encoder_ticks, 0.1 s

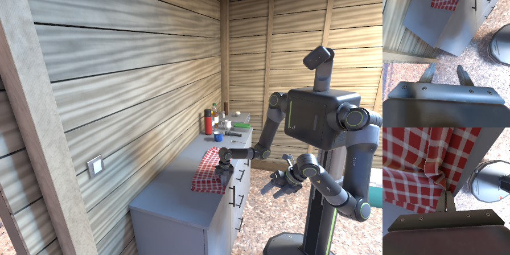R joints 10 7 95 5 -102 103, 464 -275 20, 5 -5 -100, -98 17 -6, 2. L joints 21 20 121 51 -106 -77, 497 178 250, 32 -50 -81, -85 21 -47, 55. Torso joints 862. Camera 1047 769 830, -33 -88 -34, -93 37 -6
2166,2132,3127,2100,887,3215,2,2289,2273,3423,2628,838,1172,55,862

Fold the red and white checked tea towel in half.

2173,2132,3138,2101,870,3218,0,2289,2273,3423,2628,838,1172,55,862
